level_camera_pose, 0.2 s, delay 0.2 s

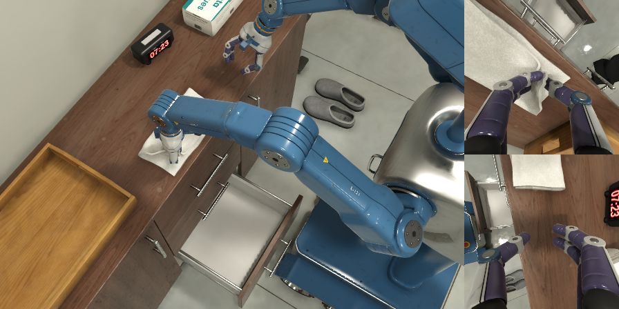R -7 1070 820, -46 88 -12, -73 -31 61, 36, tips 0 -27 145, 12 26 147, -12 26 146. L -183 1111 555, -7 100 4, 6 4 -100, 7, tips 0 9 145, 12 -6 145, -12 -25 147. Camera 1955, -2 90 44, 100 2 0
R498768455454588488427469561036t500500500i500500500m500500500 L454778389493600504506504400007t500500500i500500500m500500500

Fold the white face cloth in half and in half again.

R498767455453588488427469561036i500501500m500501500 L455779389494600503489503401000t500497499i500508496
